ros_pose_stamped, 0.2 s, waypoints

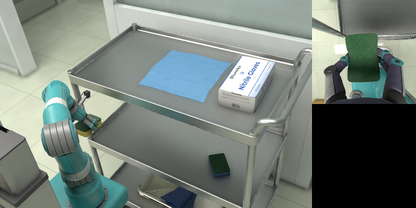R 234 101 726, 40 0 -91, -1 -100 0, 47, tips 0 -32 122, 10 29 123, -10 30 123. Camera -414 -735 1604, 62 48 -63, 55 -83 -10
pose: {position: {x: 0.2343, y: 0.1010, z: 0.7258}, orientation: {x: -0.978, y: 0.003, z: -0.207, w: 0.001}}
gripper: {position: 0.0474}
thumb: {thumb_x: 0.0000, thumb_y: -0.0322, thumb_z: 0.1221}
index: {index_x: 0.0097, index_y: 0.0295, index_z: 0.1234}
middle: {middle_x: -0.0097, middle_y: 0.0296, middle_z: 0.1234}

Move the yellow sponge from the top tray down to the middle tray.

pose: {position: {x: 0.2343, y: 0.1011, z: 0.7047}, orientation: {x: -0.978, y: 0.003, z: -0.207, w: 0.001}}
gripper: {position: 0.0319}
thumb: {thumb_x: 0.0000, thumb_y: -0.0272, thumb_z: 0.1211}
index: {index_x: 0.0097, index_y: 0.0242, index_z: 0.1227}
middle: {middle_x: -0.0097, middle_y: 0.0261, middle_z: 0.1226}
